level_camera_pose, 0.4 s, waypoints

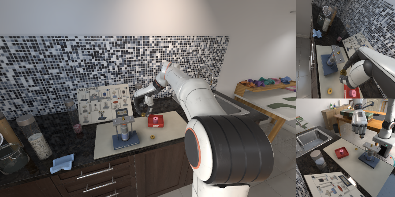R -28 407 600, 0 100 1, -90 -1 45, 12, tips 22 42 176, 22 87 178, 10 64 89, -14 61 80, -31 59 73. Camera 618, 0 46 89, 100 0 0
R493602400500600501410499545012t500500500i500500500m500500500r500500500l500500500

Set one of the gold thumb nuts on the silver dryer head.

R484597400500600499402500521000t501518495i503483494l501500501
